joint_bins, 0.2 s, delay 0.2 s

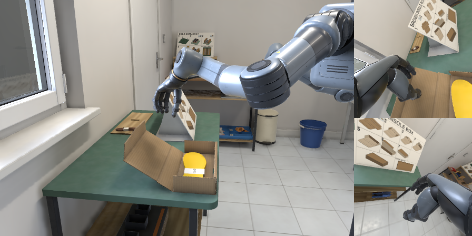R joints 10 29 -30 129 7 -92 43, 499 -144 206, 0 0 -100, 100 0 0, 60, tips 16 8 124, 27 85 125, 6 85 125, -16 85 121. L joints -6 69 -6 123 44 -61 28, 518 382 209, 2 10 -99, -99 11 -1, 41, tips 17 -18 124, 26 -76 124, 6 -76 125, -15 -76 121. Torso joints 707. Base. Camera -233 1049 489, 70 -65 -29, -69 -73 -1

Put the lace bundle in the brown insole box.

128 128 128 128 128 128 128 160 128 128 128 128 128 128 128 128 128 128 128 128 128 128 128 128 128 128 128 109 128 128 128 128 128 128 128 128 128 128 128 128 128 173 128 128
